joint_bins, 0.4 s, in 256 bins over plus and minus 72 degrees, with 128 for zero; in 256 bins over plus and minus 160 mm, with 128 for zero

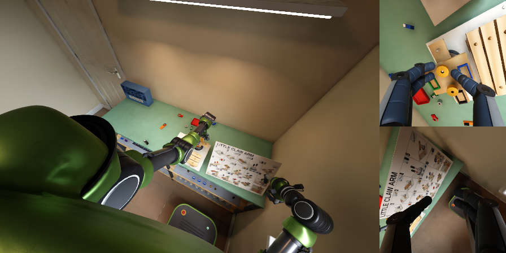R joints 17 -20 142 35 -83 129, 400 -242 1151, 26 -1 -97, -75 -63 -19, 41, tips 0 -30 145, 12 28 147, -12 29 147. L joints -4 34 46 -14 -108 -27, 625 200 950, 14 -7 -99, -85 50 -16, 30, tips 0 24 145, 12 -23 146, -12 -23 147. Torso joints 826. Base. Camera 100 34 1824, 54 28 -79, 46 -89 0

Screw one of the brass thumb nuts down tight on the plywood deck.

128 128 128 128 128 128 84 128 128 128 128 128 128 128 128 128 133 128 128 169 130 207 60 128 128 128 128 128 128 128 128 128 128 128 128 128
